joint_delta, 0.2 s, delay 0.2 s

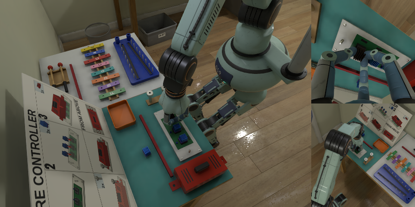R joints -29 24 104 -7 43 -62, 406 234 838, 0 0 -100, -9 100 0, 10, tips 0 -23 147, 7 5 144, -4 5 144. Torso joints 184. Camera 573 555 1420, -19 -56 -81, -94 33 -1

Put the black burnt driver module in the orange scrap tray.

R500497497500506499496t500523489i481487485m520486484
